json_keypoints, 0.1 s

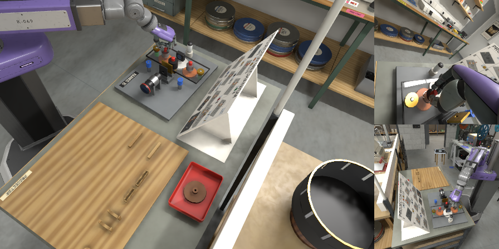R 297 602 83, 0 0 -100, 43 90 0, 10, tips 15 35 122, 23 62 122, 6 58 122, -8 30 71, -17 31 63. Base. Camera 1033 111 842, -42 37 -83, 59 80 6
{"arm": {"points": [297.6, 602.4, 203.4, 290.9, 588.6, 83.5, 304.1, 615.8, 83.4], "thumb": [15.2, 35.0, 121.9], "index": [23.0, 62.0, 122.3], "middle": [6.5, 58.4, 122.3], "ring": [-8.1, 29.6, 71.2], "little": [-17.2, 31.4, 63.4]}, "base": [0.0, 0.0, 0.000]}

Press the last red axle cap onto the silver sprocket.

{"arm": {"points": [297.7, 602.6, 202.9, 293.3, 593.5, 82.9, 302.0, 611.5, 82.9], "thumb": [15.2, 41.0, 119.9], "index": [23.1, 61.2, 122.0], "middle": [6.5, 55.4, 121.3], "ring": [-8.1, 29.6, 68.2], "little": [-16.2, 31.4, 62.4]}, "base": [-0.1, 0.0, 0.000]}
